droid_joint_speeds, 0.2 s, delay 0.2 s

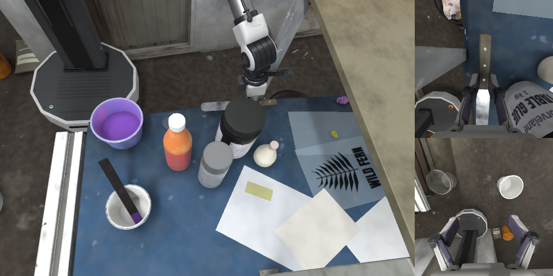R joints 133 0 58 0 -74 0, 680 -247 279, 0 0 -100, 0 -100 0, 96. L joints 125 53 61 -44 -52 69, 515 728 54, 0 17 -99, 100 0 0, 21. Torso joints 530. Camera 926 480 718, -40 13 -91, 10 99 9

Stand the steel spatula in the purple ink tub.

[-0.01, 0.00, -0.01, 0.00, -0.01, 0.00, 0.00, 0.63, -0.14, 0.82, -0.71, -0.27, 1.00, 1.00, 0.000]
